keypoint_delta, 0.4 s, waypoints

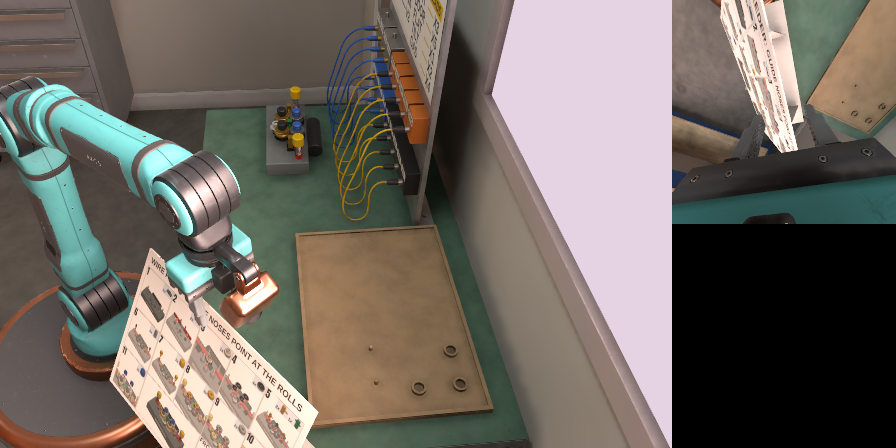R -159 705 528, 0 100 1, 71 0 70, 56. Base. Camera 1018, 1 71 70, 100 -2 0

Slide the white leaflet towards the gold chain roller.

R498556501500499500500499499 B500500500
